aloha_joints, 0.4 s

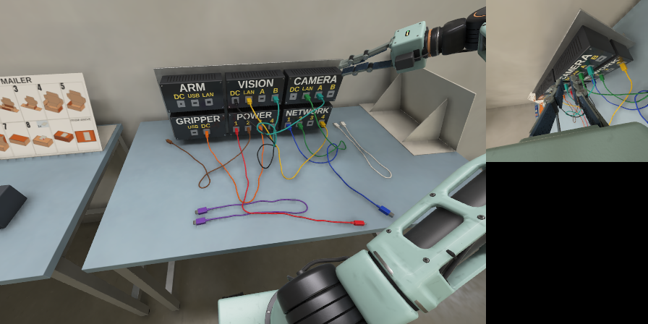R joints -104 -51 -116 56 14 75 -15, 603 -294 325, 65 58 -49, 0 -64 -77, 18. Torso joints 269. Base. Head -8 45. Camera 0 124 558, 70 -10 -71, -14 -99 0
[-1.808, -0.882, -2.027, 0.975, 0.247, 1.310, -0.256, 0.13, 0.269, 0.000, 0.000, 0.000, -0.139, 0.787]

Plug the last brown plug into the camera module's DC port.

[-1.817, -0.623, -2.094, 1.101, 0.046, 1.411, -0.341, 0.13, 0.269, 0.000, 0.000, 0.000, -0.140, 0.789]
